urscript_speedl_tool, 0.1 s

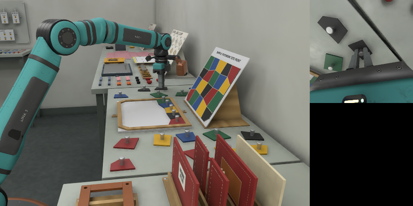R 30 361 1390, 0 100 1, 42 -1 91, 13. Camera 383, 0 31 95, 100 1 0

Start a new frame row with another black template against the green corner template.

speedl(in_tool([-0.030, -0.158, -0.098, 0.01, -0.01, -1.07]), a=5)
rq_move(255)
